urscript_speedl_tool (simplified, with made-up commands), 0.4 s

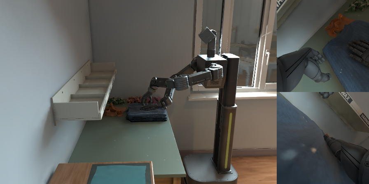R 73 856 1987, -41 91 0, -91 -41 -1, 24, tips 46 87 62, 22 121 81, 3 127 88, -15 121 82, -34 104 71. L 56 709 1861, 14 99 0, 99 -14 0, 40, tips 12 -13 104, 17 -65 105, 4 -65 105, -10 -67 102, -23 -68 92. Base. Camera 867, -1 31 95, 100 2 0

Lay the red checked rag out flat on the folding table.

right: speedl(in_tool([-0.001, 0.014, -0.032, 0.00, 0.00, 0.00]), a=5)
right: rq_move(178)
right: set_thumb([0.000, 0.000, 0.000])
right: set_index([0.000, 0.000, 0.000])
right: set_middle([0.001, 0.005, -0.006])
right: set_ring([0.000, 0.000, 0.000])
right: set_little([0.000, 0.000, 0.000])
left: speedl(in_tool([0.000, 0.000, 0.000, 0.00, 0.00, 0.00]), a=5)
left: rq_move(128)
left: set_thumb([0.000, 0.000, 0.000])
left: set_index([0.000, 0.000, 0.000])
left: set_middle([0.000, 0.000, 0.000])
left: set_ring([0.000, 0.000, 0.000])
left: set_little([0.000, 0.000, 0.000])
set_base([0.000, 0.000, 0.000])
